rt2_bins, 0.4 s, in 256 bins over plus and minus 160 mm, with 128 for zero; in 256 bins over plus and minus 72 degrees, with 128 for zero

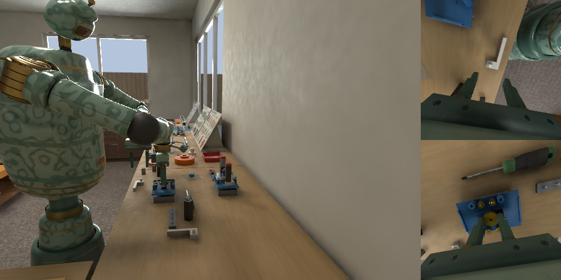R 373 35 853, 0 0 -100, 6 -100 0, 30. L 255 189 874, 0 0 -100, -100 -5 0, 55. Base. Camera 455 -958 1216, 11 97 -20, 99 -11 1

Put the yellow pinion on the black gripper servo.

0 128 128 124 128 128 128 212 128 128 128 128 128 128 128 128 128 128
